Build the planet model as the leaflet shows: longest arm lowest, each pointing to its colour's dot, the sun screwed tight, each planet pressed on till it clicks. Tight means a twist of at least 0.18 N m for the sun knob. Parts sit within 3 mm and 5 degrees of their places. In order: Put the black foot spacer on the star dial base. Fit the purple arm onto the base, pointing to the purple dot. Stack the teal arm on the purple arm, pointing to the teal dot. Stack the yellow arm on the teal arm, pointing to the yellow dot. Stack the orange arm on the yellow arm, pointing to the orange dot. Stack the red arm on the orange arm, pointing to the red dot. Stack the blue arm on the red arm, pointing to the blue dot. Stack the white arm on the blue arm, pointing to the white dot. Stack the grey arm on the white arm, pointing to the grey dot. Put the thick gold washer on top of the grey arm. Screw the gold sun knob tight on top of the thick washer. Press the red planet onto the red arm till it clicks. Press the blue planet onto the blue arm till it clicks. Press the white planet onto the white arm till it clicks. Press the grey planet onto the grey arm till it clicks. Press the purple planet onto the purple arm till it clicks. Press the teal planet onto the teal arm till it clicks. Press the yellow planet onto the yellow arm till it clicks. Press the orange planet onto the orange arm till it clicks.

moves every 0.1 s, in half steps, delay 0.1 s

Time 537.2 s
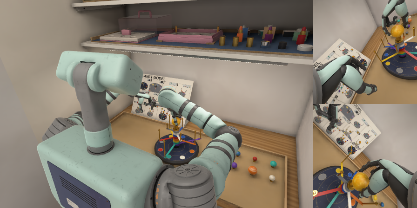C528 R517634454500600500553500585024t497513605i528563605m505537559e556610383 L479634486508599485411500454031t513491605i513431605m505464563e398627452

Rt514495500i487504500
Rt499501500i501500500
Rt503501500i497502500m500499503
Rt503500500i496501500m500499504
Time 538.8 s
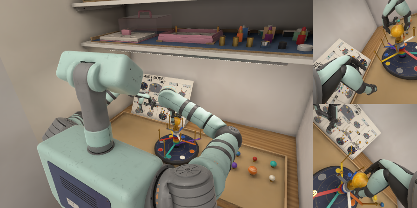C528 R517634454500600500553500585026t513511605i513563605m505537561e556610383 L479634486508599485411500454031t513491605i513431605m505464563e398627452

Rm500500497
hold
Rm500500497
hold
hold
Rm500500498
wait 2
Rt500507500m500501498
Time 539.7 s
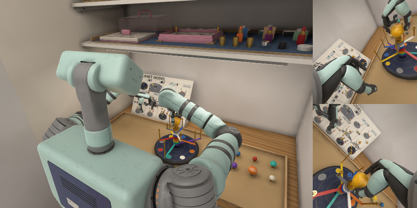C528 R517634454500600500553500585026t513511604i513563605m505537554e556610383 L479634486508599485411500454031t513491605i513431605m505464563e398627452

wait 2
Ri501494499m500500501
Rt500497500i500503500m500499502
Rt500495500i501505500m500499503
Rt494496500i505503500m500500503
Rt487500500i512499500
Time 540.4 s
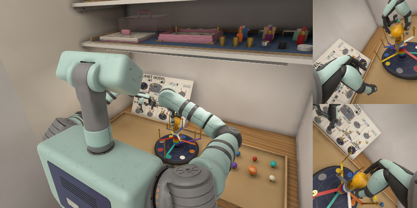C528 R517634454500600500553500585030t512508605i513567605m505537555e556610383 L479634486508599485411500454031t513491605i513431605m505464563e398627452

Rt483505500i517495500m500500502
Rt485507499i515493500m500500502
Rt493509500i507492500
Rt501511500i499490499
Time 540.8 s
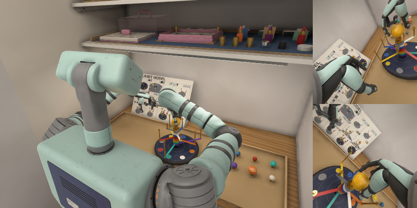C528 R517634454500600500553500585025t495511604i531562606m505537558e556610383 L479634486508599485411500454031t513491605i513431605m505464563e398627452

Rt506512500i494488498m500500501
Rt508508501i494491498
Rt508506501
Rt509505500i493494498
